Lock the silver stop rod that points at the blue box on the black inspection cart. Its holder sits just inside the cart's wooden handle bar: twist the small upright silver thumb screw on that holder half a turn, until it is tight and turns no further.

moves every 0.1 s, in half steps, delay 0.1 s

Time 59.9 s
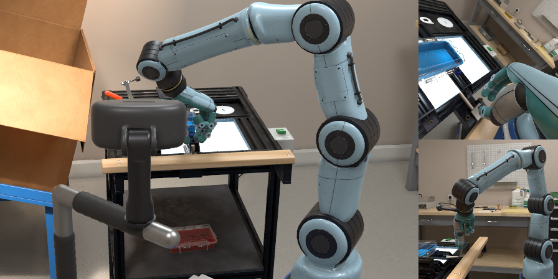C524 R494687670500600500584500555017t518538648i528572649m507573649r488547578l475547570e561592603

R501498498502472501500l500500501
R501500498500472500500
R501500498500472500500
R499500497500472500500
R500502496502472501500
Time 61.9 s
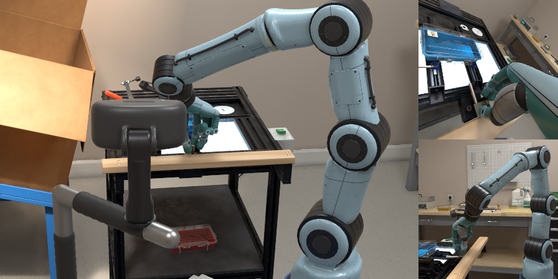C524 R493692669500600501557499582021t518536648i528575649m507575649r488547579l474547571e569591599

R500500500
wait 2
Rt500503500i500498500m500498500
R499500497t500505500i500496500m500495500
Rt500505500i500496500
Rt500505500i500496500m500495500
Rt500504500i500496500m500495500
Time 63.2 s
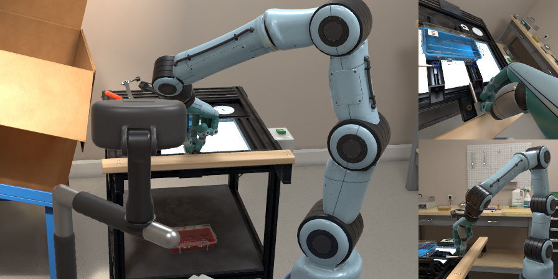C524 R493692669500600501557499582002t518545649i528564649m507566650r488547579l474547571e569591599

Rt502520492i498493496m499489494r500500497l501500497
Rt503528489i497490495m499486493r500500496
R500498500t503526489l501501497
Rt503528487i498490496m499486493r500500496l501501497
Rt503533484i497488494m499484491l501501497
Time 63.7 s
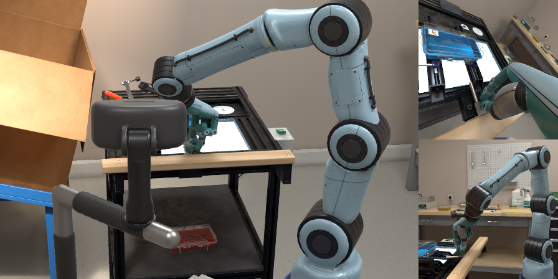C524 R493693669500600501557499582000t519547648i527561648m507564649r488547575l475547568e569591599

R502498501500502500500t503534483i497487494m499483491r500500497l500500497
R501496503500506500500r500501497l500500497
R497496503501512503500r500501497
R497496503501518503500r500501497l500501497
R497496501501522503500
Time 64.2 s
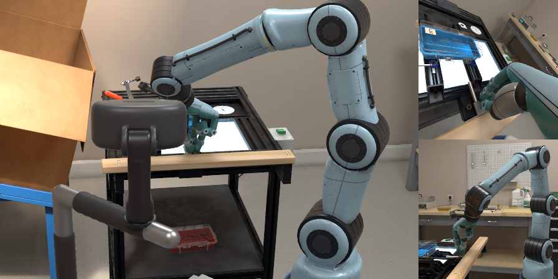C524 R493693668501600500560499580000t520548648i528562648m510564649r488548570l474548563e568591599

R497496501501524503500r500501498l500501498
R497498501501524503500
R497498501501524503500
R499498502501524503500i497488494m496482490r500502499l500501499
R499498502499524502500
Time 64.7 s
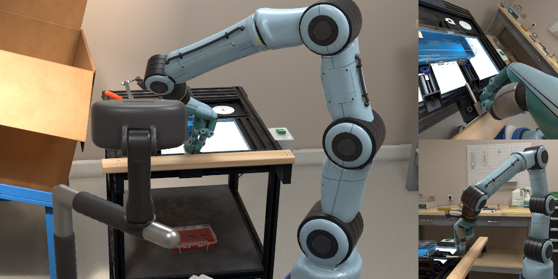C524 R493693668501600501572499570000t519548647i528561648m510565649r488549568l474549561e564592601

R499498502499524502500
R499498502500524500500i497490495r499501499
R499498502502520501500
R499498502502516501500
R501498503501510503500i496492496m495479488
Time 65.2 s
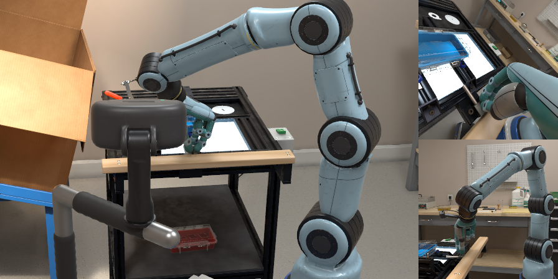C524 R493693669501600500581499558000t518548647i529560647m510566649r488551567l474550560e560592603

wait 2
Rt505534483i498491496m496480489
hold
Rt506534483m496479488
hold
R502496501500504500500
R502496501500508500500i497493497m496478488
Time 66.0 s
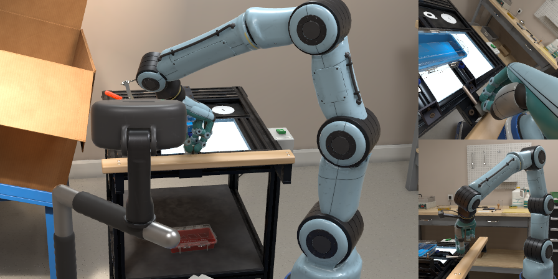C524 R493693669500600501583499555000t517548647i528559647m509566649r488551567l474550560e559592604

R502496501500512500500
R502496501501516503500
R503496503502518501500t505532484i496487494m499490494
R503496503500518500500
R503496503500516500500
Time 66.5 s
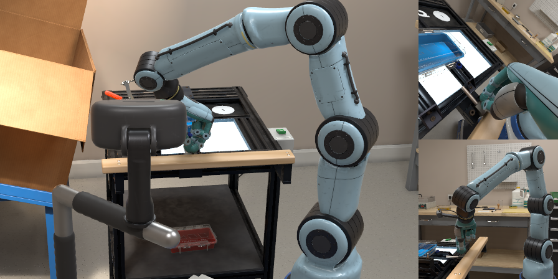C524 R493693668500600501588500548000t518550647i528561648m508557645r488551567l474550560e558592605

R502494505500514500500
hold
hold
hold
hold
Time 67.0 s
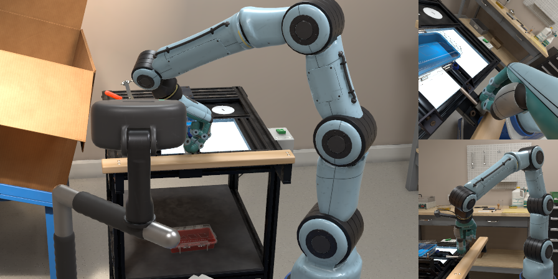C524 R493693668500600501591500542000t518550647i528560647m508557645r488551567l474550560e556593606

Rt504528486i497490495m498494496r500500501l501499501
Rt502511495i499501499m499503500r501497503l501498503
Rt501491500i501512501m500515502r500499506l501499506
Rt501483502i502515502m501519504r500498507l501498506
Rt501482502i502517502m501520504l500499504
Rt500488501i499510501m501514502r500500502
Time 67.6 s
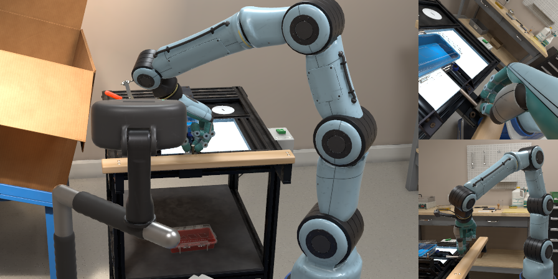C524 R493692669500600501591500542015t518539647i529572649m507572648r488549574l474548566e556593606

Rt500497500i498503500m500504500r500500502l500500502
Rt500501500m500499500r500500502
Rr500500502l501500502
Ri500499500r500500502l501500502
Rr500500502
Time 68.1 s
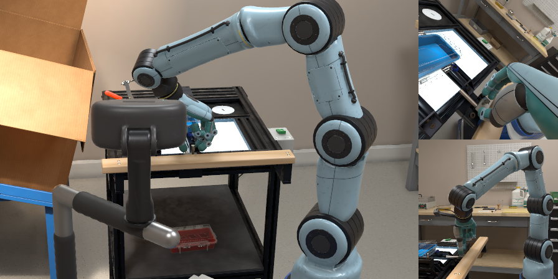C524 R493692669500600501591500542027t518533648i528578649m508578649r488548577l475547570e556593606

Rl500499501
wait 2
R500498500t500496500i500504500m500504500
R500496500t500493500i500508500m500508500
R500492500t500490500i500511500m500510500
R501488498t500489500i500511500m500511500
R501486498t500490500i500510500m500510500
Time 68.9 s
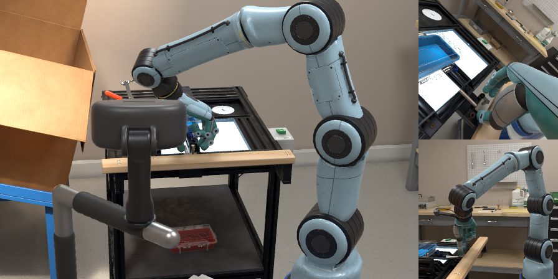C524 R493692669500600501591500542043t518525648i528587649m508586649r488548578l474546571e556593606

R500484500
R500484500
R500484500
R501486498
R501486498
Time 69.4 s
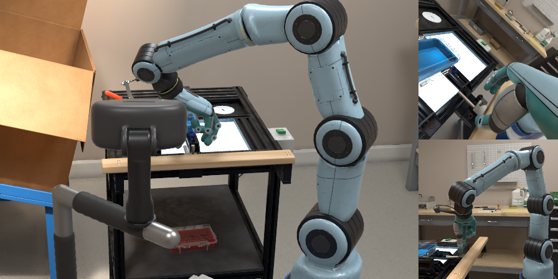C524 R493688669500600501591500542060t518517648i528595649m508595649r488548578l474546571e558592605

R500486500
R500486500
R500488500
R500490500
hold
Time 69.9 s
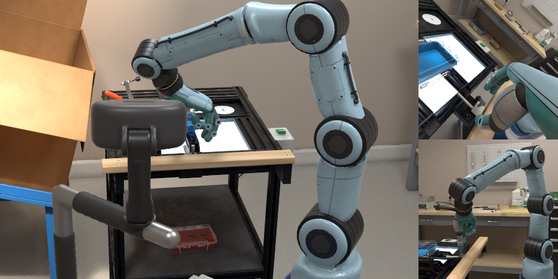C524 R493686669500600501591500542060t518517648i528595649m508595649r488548578l474546571e558592605

hold
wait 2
Rt500499500i500502501m500499500
Rt500493501i498509502m499488496
Rt500482501i495516501m498466475
Rt500477500i493524499m499460452
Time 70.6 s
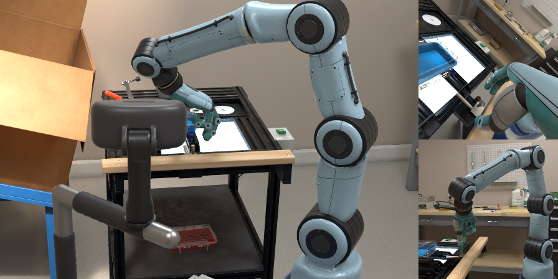C524 R493685669500600501591500542063t518513649i527601651m507587646r488548578l474546571e559592605

Rt500478498i493517498m501474453
Ri495512497m501490470
Rm501499486
Rm500499493
Rm500500495
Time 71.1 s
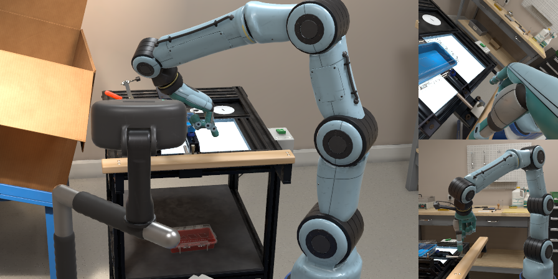C524 R493685669500600501591500542082t518488647i519623648m507552592r488548578l474546571e559592605

Rt500506501i499496501
R500498500500498500500t500509501i499492501
R500498500500496500500t500512501i500490501
R500498500500494500500t500511500i500491500
R500500500500490500500t500510500
